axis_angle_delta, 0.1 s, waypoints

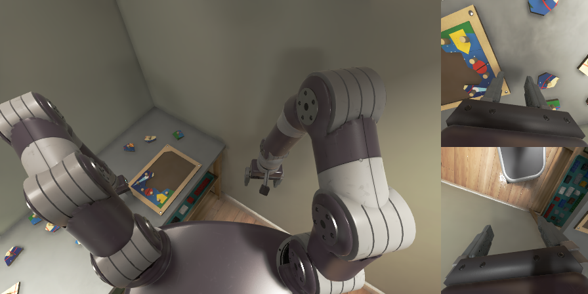R 327 -123 922, 0 0 -100, 0 100 0, 94. L 273 405 824, 0 0 -100, -53 85 0, 45. Base. Camera 13 6 1604, 56 3 -83, 6 -100 0

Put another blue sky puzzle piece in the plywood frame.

right position: 0.0 0.0 0.0; rotation: 0.16 -0.98 0.07 0.1
left position: -2.0 5.1 -0.3; rotation: 0.00 0.00 1.00 18.4; gripper: 5.7
base: 0.0 0.0 0.0
